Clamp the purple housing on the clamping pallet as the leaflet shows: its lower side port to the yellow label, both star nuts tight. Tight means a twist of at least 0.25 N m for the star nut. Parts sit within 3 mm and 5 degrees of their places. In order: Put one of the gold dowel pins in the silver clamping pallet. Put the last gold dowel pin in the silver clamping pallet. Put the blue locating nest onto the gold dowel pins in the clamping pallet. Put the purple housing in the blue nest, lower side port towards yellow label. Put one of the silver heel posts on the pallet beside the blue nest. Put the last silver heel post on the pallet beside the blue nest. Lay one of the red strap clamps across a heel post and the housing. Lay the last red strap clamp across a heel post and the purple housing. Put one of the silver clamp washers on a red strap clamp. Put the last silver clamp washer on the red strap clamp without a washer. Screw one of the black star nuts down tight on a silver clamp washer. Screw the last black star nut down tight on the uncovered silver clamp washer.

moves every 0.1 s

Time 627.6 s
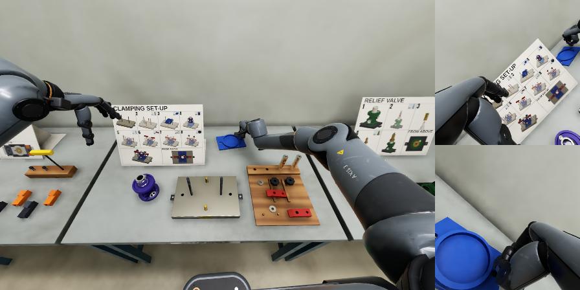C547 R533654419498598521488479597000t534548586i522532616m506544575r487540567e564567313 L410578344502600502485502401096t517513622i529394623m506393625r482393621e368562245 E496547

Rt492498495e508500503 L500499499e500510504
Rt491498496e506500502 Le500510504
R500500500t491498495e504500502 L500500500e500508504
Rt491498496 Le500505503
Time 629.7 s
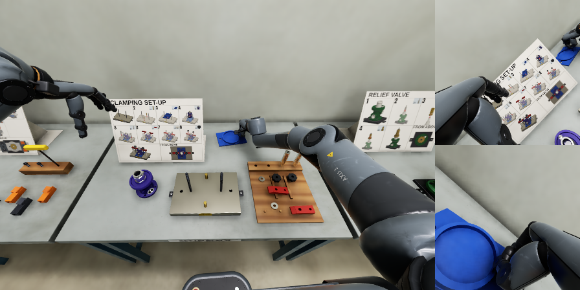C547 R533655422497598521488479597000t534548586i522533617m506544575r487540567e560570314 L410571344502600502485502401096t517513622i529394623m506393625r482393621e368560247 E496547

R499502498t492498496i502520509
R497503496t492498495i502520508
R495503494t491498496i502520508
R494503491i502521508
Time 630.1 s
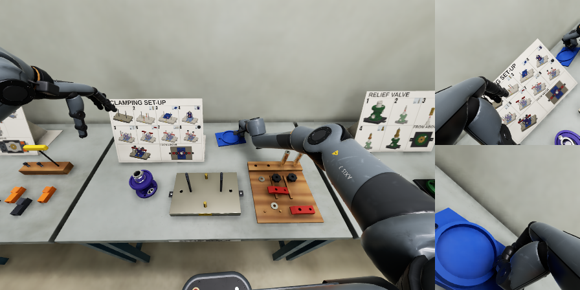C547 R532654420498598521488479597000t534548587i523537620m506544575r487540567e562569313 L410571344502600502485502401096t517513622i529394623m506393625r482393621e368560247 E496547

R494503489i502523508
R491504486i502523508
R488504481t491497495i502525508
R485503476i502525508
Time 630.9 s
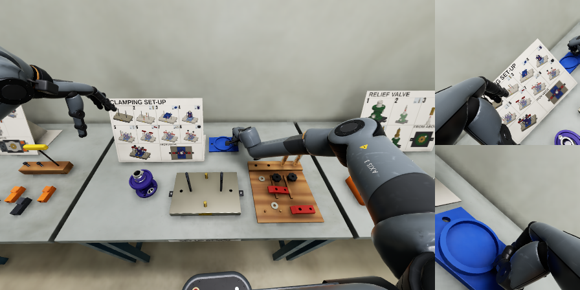C547 R521654403498598521488479597000t535549587i523542622m506544575r487540567e573563312 L410571344502600502485502401096t517513622i529394623m506393625r482393621e368560247 E496547

R485504475t491497494
R489504480t491496495i502527507
R492504484t491497494i502528506
R494504488t491496496i503529506
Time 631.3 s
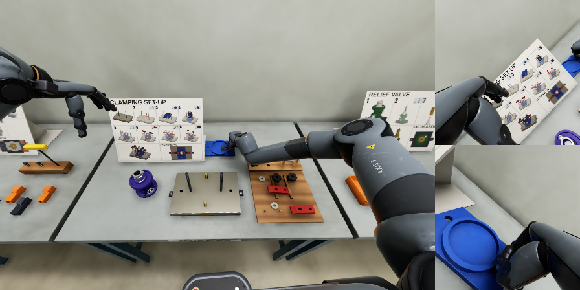C547 R517654395498598521488479597000t535550587i523545623m506544575r487540567e576563311 L410571344502600502485502401096t517513622i529394623m506393625r482393621e368560247 E496547

R495504491t491496494
R495505493t495497496
R496502496t497498497i501511501
R497496498i500504501
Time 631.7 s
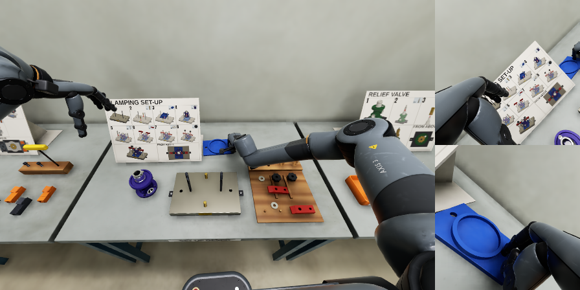C547 R516653393498598521488479597000t525545581i526572629m506544575r487540567e576562311 L410571344502600502485502401096t517513622i529394623m506393625r482393621e368560247 E496547

R498488500i500501500e501487502
R499479500i500497500e504481501
R500475500i499489499e506482500
R500477500i499485498e503483501
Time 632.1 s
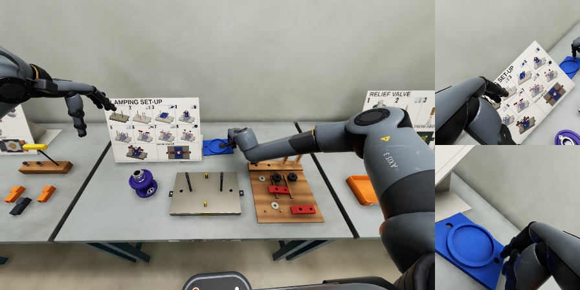C547 R515644393497598521488479597000t524545580i525565628m506544575r487540567e578556311 L410570344502600502485502401096t517513622i529394623m506393625r482393621e368560247 E496547

R502485500i499485497 L501500500
hold
Ri500495499
R500500501i500495499
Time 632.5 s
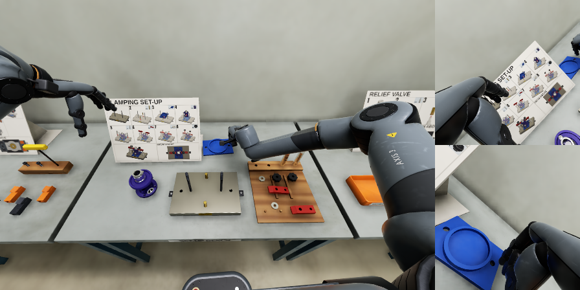C547 R516642392498598521488479597000t524545580i524552625m506544575r487540567e579553310 L410571344502600502485502401096t517513622i529394623m506393625r482393621e368560247 E496547

Ri500495498
Ri500495498
hold
R499499500i500501500
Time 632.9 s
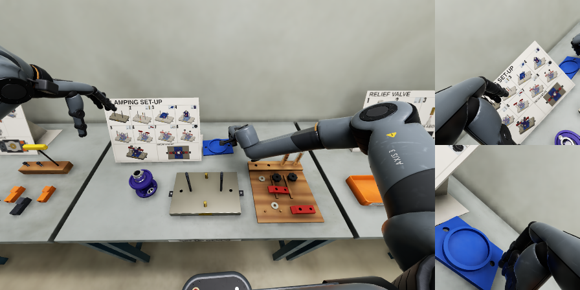C547 R516642393498598521488479597000t524544581i523547624m506544575r487540567e579553311 L410571344502600502485502401096t517513622i529394623m506393625r482393621e368560247 E496547

hold
R499500500
R499500500i500501500
hold
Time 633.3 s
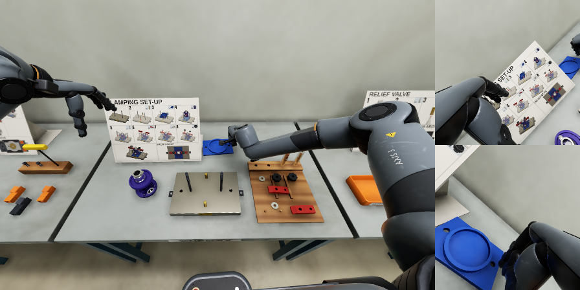C547 R515642393498598521488479597000t524544581i523547624m506544575r487540567e579553311 L410571344502600502485502401096t517513622i529394623m506393625r482393621e368560247 E496547

R500502502500498500500
R499508507500492500500
R499513512500486500500
R499516514500483500500 L500500500
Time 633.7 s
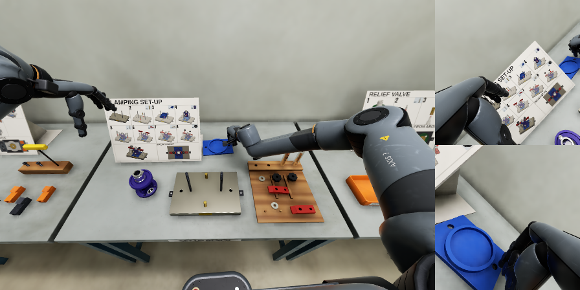C547 R514646397495598520474479594000t524544581i523547624m506544575r487540567e578555311 L410571344502600502485502401096t517513622i529394623m506393625r482393621e368560247 E496547

R499516513500484500500
R499514507500490500500
R500511503500495500500
R500508501
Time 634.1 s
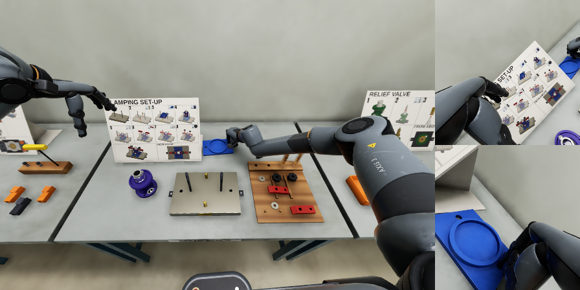C547 R514652400493598519461480590000t524544581i523547624m506544575r487540567e576562311 L410571344502600502485502401096t517513622i529394623m506393625r482393621e368560247 E496547

R499505501
R500504500
hold
hold
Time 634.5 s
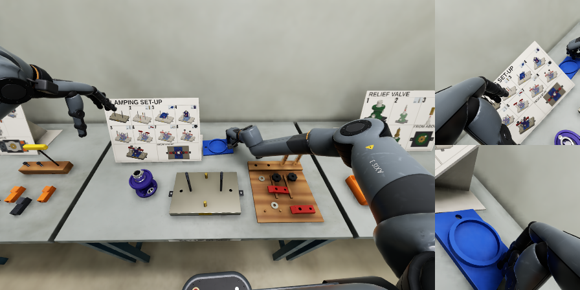C547 R514652400492598519461479590000t524543581i523547624m506544575r487540567e575563311 L410571344502600502485503401096t517513622i529394623m506393625r482393621e368560248 E496547

R501504498499502500500i500502501
R503504496499504500500
R505504495500506500500
R506505494500508500500i500499500
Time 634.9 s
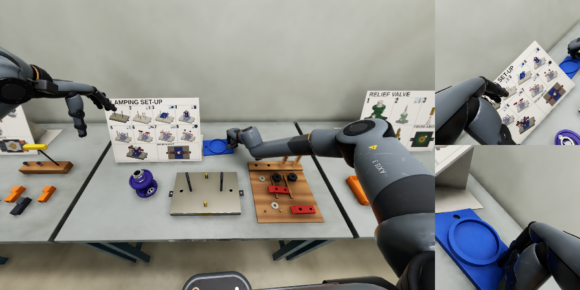C547 R515652399494598520468479592000t524544580i524550625m506544575r487540567e577563311 L410571344502600502485502401096t517513622i529394623m506393625r482393621e368560247 E496547

R509505492499511500500i500497499e503496499
R509502491499514500500
R509501490500517499500i500497499
R508501490500517499500i500497499
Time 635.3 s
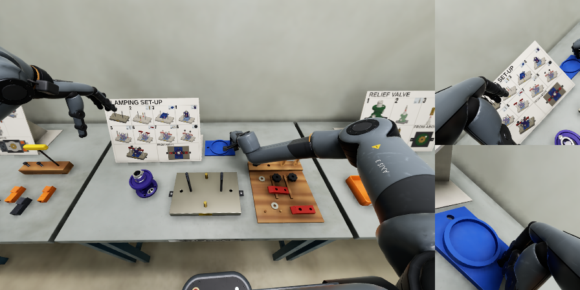C547 R519653395498598521488479597000t524544580i524548624m506544575r487540567e578562310 L410571344502600502485502401096t517513622i529394623m506393625r482393621e368560247 E496547

R508501491500517500500
R508501492500518500500i500497499
R508501492500518499500e495501502
R507502492500516499500e493500503
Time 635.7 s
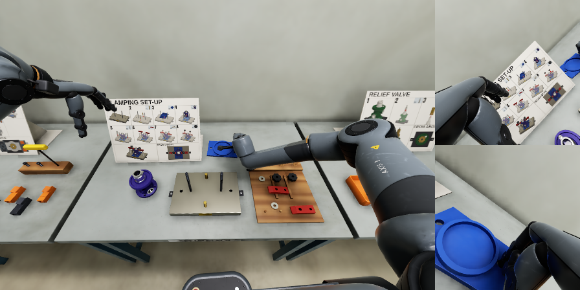C547 R522653391503598521514479597000t524544580i524548624m506544575r487540567e577563310 L410571344502600502485502401096t517513622i529394623m506393625r482393621e368560247 E496547

R505502493500514500500i500497499
R504501495499512500500
R503501496499508499500
R502501498500505499500
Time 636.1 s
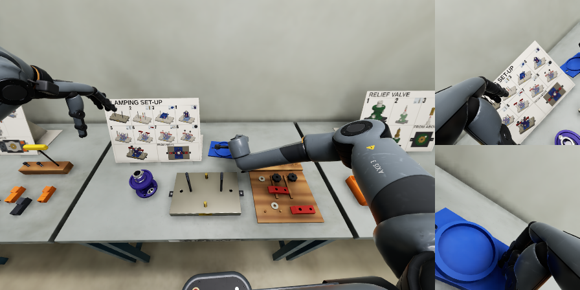C547 R524653389506598520528479594000t524544580i523547624m506544575r487540567e575564311 L410571344502600502485502401096t517513622i529394623m506393625r482393621e368560247 E496547

R501501498500505500500
R502500498500505500500
R502500497500504500500
R502500498500504500500
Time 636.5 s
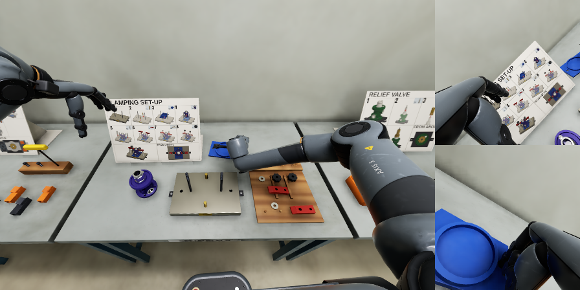C547 R525653388508598519535479591000t524544580i523547624m506544575r487540567e575564311 L410571344502600502485502401096t517513622i529394623m506393625r482393621e368560247 E496547

R501496499
R500490500
R499482500
R499477500i500499500e505485501
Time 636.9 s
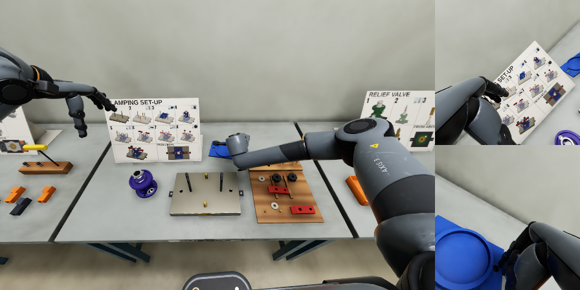C547 R525647388508598519536479591000t524544580i523547624m506544575r487540567e576562311 L410571344502600502485502401096t517513622i529394623m506393625r482393621e368560247 E496547

R499477500i500499500e503484502
R499481500i500499500
R500488500i500499500
hold
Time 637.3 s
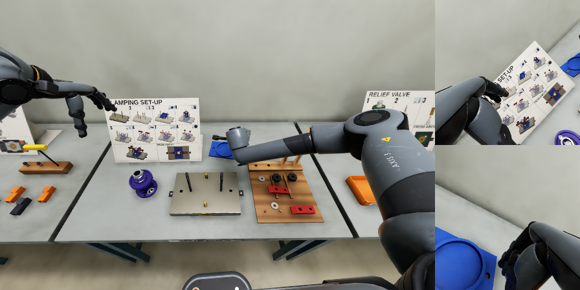C547 R525640388508598519536479591000t524544580i523547624m506544575r487540567e578557311 L410571344502600502485502401096t517513622i529394623m506393625r482393621e368560247 E496547

hold
hold
Rt499500502i500503501
Rt499498517i502518505
Rt496481537i503538504
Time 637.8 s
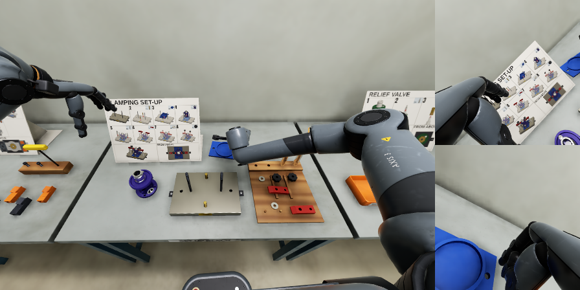C547 R524641388508598519536479591000t523544590i524557627m506544575r487540567e578557311 L410571344502600502485502401096t517513622i529394623m506393625r482393621e368560247 E496547

Rt494453539i504548500
Rt495449525i504542496
Rt497461506
Rt499482498
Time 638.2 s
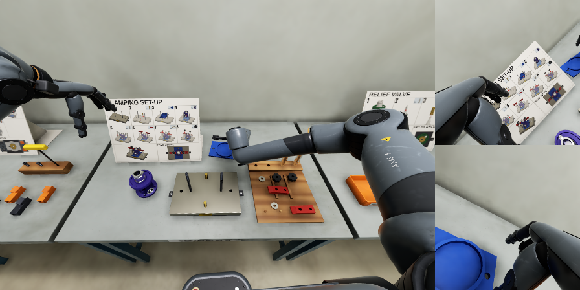C547 R524641388508598519536479591065t517491623i529603625m506544575r487540567e577557311 L410571344502600502485502401096t517513622i529394623m506393625r482393621e368560247 E496547

hold
Rt500497499
R501500500
R501500500500497500500t500505502i499494501
R500500501500492500500t500511502i499489501
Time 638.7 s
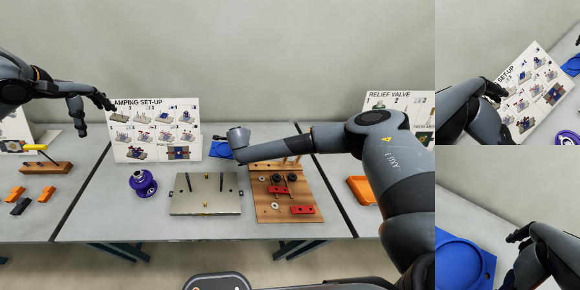C547 R525641388508598519534479592069t517488622i529602625m506544575r487540567e578557311 L410571344502600502485502401096t517513622i529394623m506393625r482393621e368560247 E496547

R500500502500484500500t500512501i499490500
R500500502499476500500t500511501i499492499
R501500502499471500500t500507500i500492493e519490491 L501499500
R501500502500469501500i499489487
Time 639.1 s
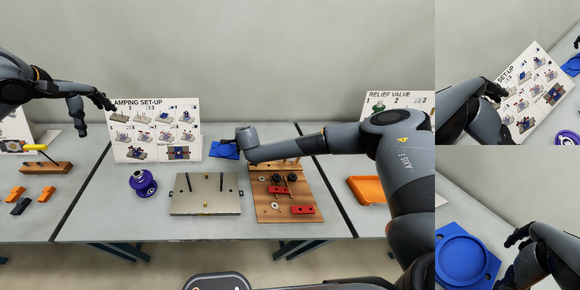C547 R524641389502598520503480598047t517503625i527588624m506544575r487540567e584554308 L410571344502600502485502401096t517513622i529394623m506393625r482393621e368560247 E496547

R500500502499468501500t500502496i500489485 L500500500
R500501502499467500500t500506491i500497493
R499501502500467500500t500511485i500498496
R500501501499467501500t500510490i500500499
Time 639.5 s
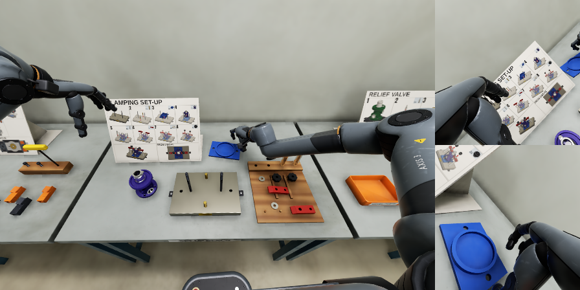C547 R522641390493598518456481588034t517510616i527579611m506544575r487540567e589553305 L410571344502600502485502401096t517513622i529394623m506393625r482393621e368560247 E496547

R500500502499467501500t500501503i500495497m500500498r500500499
R500500503499467500500t500498501i500499499m500500499r500499500
R499501502499468500500t500499498e484505509
R499501503499470500500t500505494i500498499m500500499r500500499 L499500500
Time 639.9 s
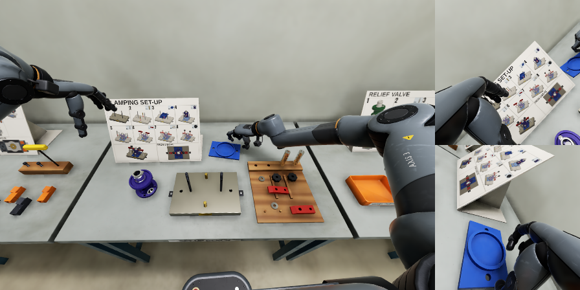C547 R521641391486598511419482556031t517513614i527576609m506544574r487540567e585552308 L410571344502600502485502401096t517513622i529394623m506393625r482393621e368560247 E496547

R501503501499476500500t500502495i500501500m500500501r500501500
R500501501500482500500t500499500i500499500
R500501501500490500500t500502500i500497500m500500499r500500499
R500500500500496500500t500501498i500501500m500500501r500500501
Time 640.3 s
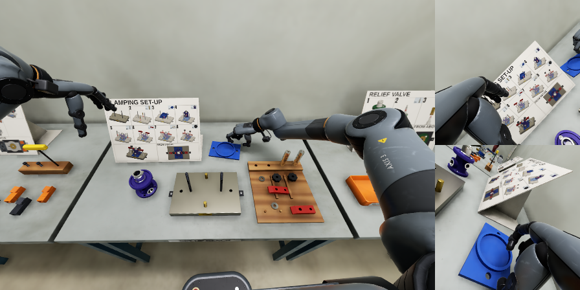C547 R521642390483598506407482531028t517515611i527575608m506544575r487541566e578557310 L410571344502600502485502401096t517513622i529394623m506393625r482393621e368560247 E496547

Rt500501497
Rm500500501r500500501
hold
hold
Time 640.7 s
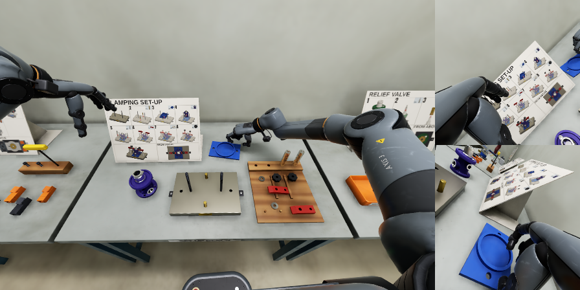C547 R521642390483598506406483530028t517516608i527577608m506544575r487540567e578557311 L410571344502600502485502401096t517513622i529394623m506393625r482393621e368560247 E496547

R500511500
R500522500
R500528499
R500527499
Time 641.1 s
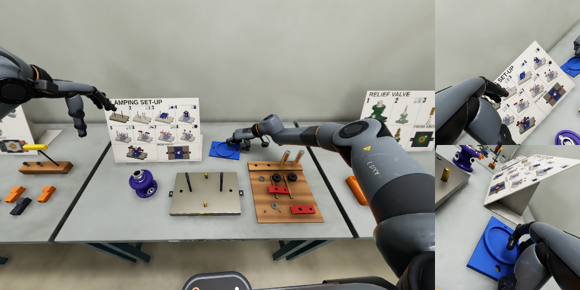C547 R521652390483598505406483530028t517516608i527577608m506544575r487540567e576563310 L410571344502600502485502401096t517513622i529394623m506393625r482393621e368560247 E496547

R500520499
R500512500500500500500
R500505500
hold
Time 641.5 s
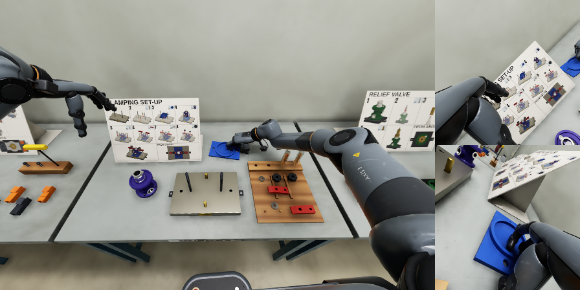C547 R521656390483598505406483530028t517516608i527577608m506544575r487540567e573569310 L410571344502600502485502401096t517513622i529394623m506393625r482393621e368560247 E496547

hold
hold
Ri500500501
R501501500
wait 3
R501501500t500505500i500495500
L501500500
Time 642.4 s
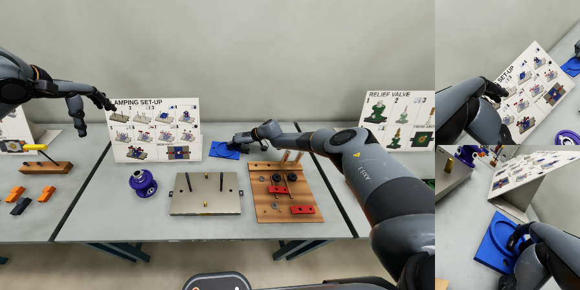C547 R521656390483598505406482530025t517518608i527575609m506544575r487540567e573569310 L410571344502600502485502401096t517513622i529394623m506393625r482393621e368560247 E496547

Ri500495500
Rt500503500i500495500
Ri500495500
Rt500502500i500495500
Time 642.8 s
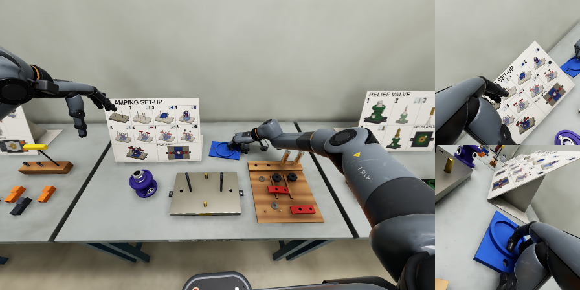C547 R521656390483598505406482531019t517522608i526570609m506544575r487540567e573569310 L410571344502600502485502401096t517513622i529394623m506393625r482393621e368560247 E496547

Rt500502500i500501500
Rt500503500i500501500
Rt500503500
Rt500502499i500496499
Rt501511496i499487495m500500497r500500497
Rt502519492i498479490
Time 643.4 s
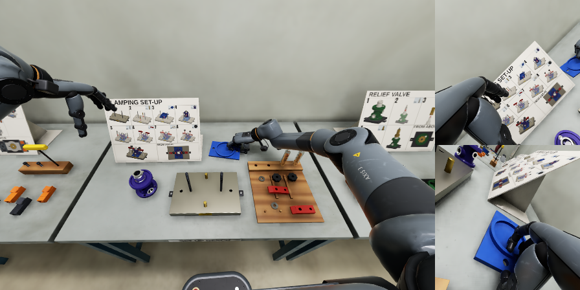C547 R521656390483598505406482531015t517525607i526570608m506544574r487540566e573569310 L410571344502600502485502401096t517513622i529394623m506393625r482393621e368560247 E496547

R500501500t503522491i498478489m500500497r500500497
Rt503523490i498477488m500500497r500500497 L500500500
Rm500500497r500500497
Rm500500497r500500497
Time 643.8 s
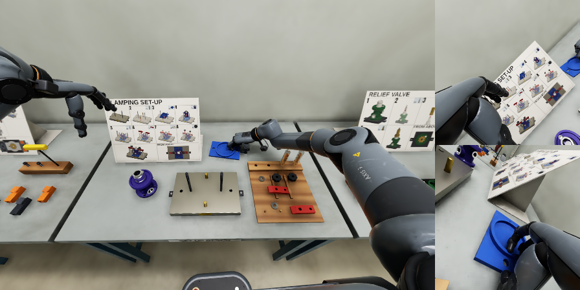C547 R521656390484599505406483531015t517525608i526569608m506544570r487541562e573569310 L410571344502600502485502401096t517513622i529394623m506393625r482393621e368560247 E496547

Rm500500497r500500497
hold
Rm500500497r500501497
R500500500
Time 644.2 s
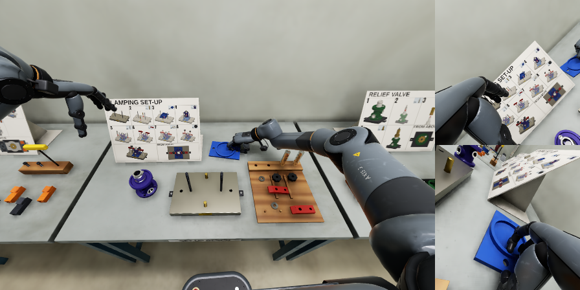C547 R521656390484599505406483531015t517525608i526569608m506544566r487541558e573568310 L410571344502600502485502401096t517513622i529394623m506393625r482393621e368560247 E496547

R500499500m500500497
R499496500t504523489r500501499
R499493500
R500489501
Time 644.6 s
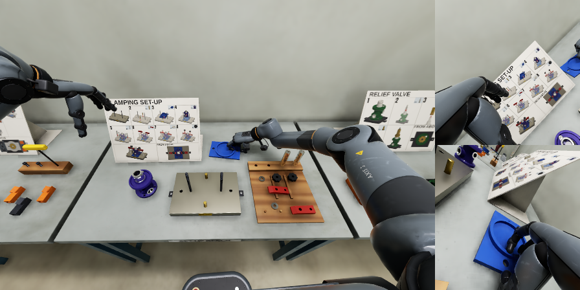C547 R521655390484599505406483531015t516525608i526569609m506544564r487542557e574567310 L410571344502600502485502401096t517513622i529394623m506393625r482393621e368560247 E496547

R500486500
R500485499
R500482500
R499481501
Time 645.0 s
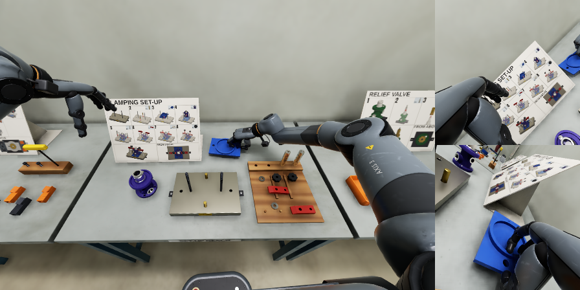C547 R521648390484599506406483531015t516525608i526568609m506544564r486542557e576562310 L410571344502600502485502401096t517513622i529394623m506393625r482393621e368560247 E496547

R500482500
R500483499
R501484499
R500488499
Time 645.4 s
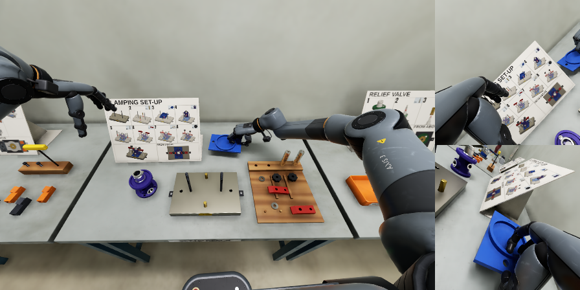C547 R521642390484599506406483530015t516525608i526568609m506544564r486542557e579557310 L410571344502600502485502401096t517513622i529394623m506393625r482393621e368560247 E496547

hold
hold
R500498500500500502500
hold
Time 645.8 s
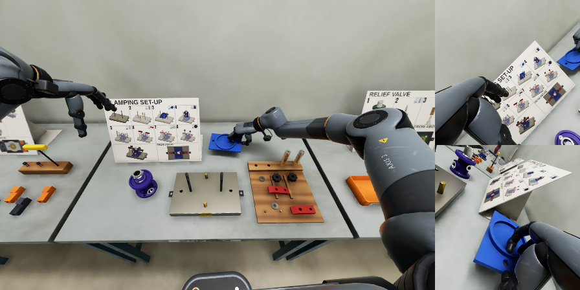C547 R521641390483598505406482531015t516525608i526568609m506544564r486542557e579556310 L410571344502600502485502401096t517513622i529394623m506393625r482393621e368560247 E496547

R500498499
R499494497500501500500
R498485495500503500500
R495476491500505500500
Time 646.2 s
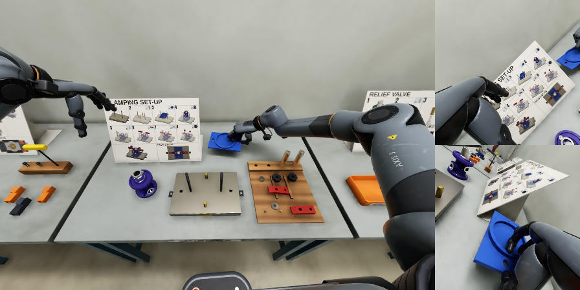C547 R520637389484599506407483534015t516525608i526568609m506544564r486542557e581553309 L410571344502600502485502401096t517513622i529394623m506393625r482393621e368560247 E496547

R491471482499507500500
R487469474499510499500
R484469469499513499500
R483472468499516499500
